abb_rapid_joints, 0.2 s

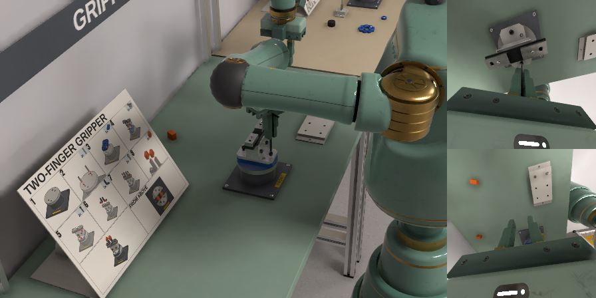R joints 91 50 -85 110 -129 114 -68, 438 -229 1073, 0 0 -100, -100 0 0, 26. L joints 99 13 -108 104 116 -86 85, 389 12 1000, 0 0 -100, -49 -87 0, 4. Torso joints 398. Base. Camera -87 1283 1923, 35 -74 -58, -92 -39 -6
T_ROB_R: MoveAbsJ [90.9,50.2,-85.0,110.4,-128.9,114.0,-67.6], vmax, fine, tool0;
T_ROB_R: g_MoveTo 26.2;
T_ROB_L: MoveAbsJ [99.4,13.1,-108.3,103.6,115.8,-85.9,85.1], vmax, fine, tool0;
T_ROB_L: g_MoveTo 4.5;
Set_torso [398.2];
Set_base [0.0,0.0,0.0];

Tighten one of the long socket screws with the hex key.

T_ROB_L: MoveAbsJ [102.9,11.8,-112.1,103.6,117.0,-81.1,110.1], vmax, fine, tool0;
T_ROB_L: g_MoveTo 0.0;
Set_base [0.1,-0.2,0.0];
